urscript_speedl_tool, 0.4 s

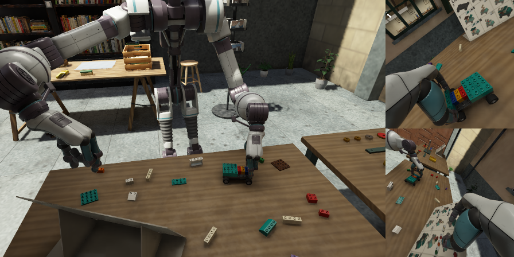R -303 405 484, 0 100 0, 96 0 -26, 26, tips 22 26 153, 22 90 155, 9 54 92. L 245 669 765, 0 100 0, 8 0 100, 37, tips 21 -19 153, 21 -96 155, 9 -55 78. Base. Camera 723, 0 52 86, 100 1 0

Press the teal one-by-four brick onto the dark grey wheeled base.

speedl(in_tool([0.000, 0.000, 0.000, 0.00, 0.00, 0.00]), a=5) # right
rq_move(200) # right
set_thumb([0.000, 0.000, 0.000]) # right
set_index([0.000, 0.000, 0.000]) # right
set_middle([0.000, 0.000, 0.000]) # right
speedl(in_tool([0.002, 0.000, 0.006, 0.00, 0.00, 0.00]), a=5) # left
rq_move(209) # left
set_thumb([0.000, 0.000, 0.000]) # left
set_index([0.000, 0.000, 0.000]) # left
set_middle([0.000, 0.000, 0.000]) # left
set_base([0.000, 0.000, 0.000])
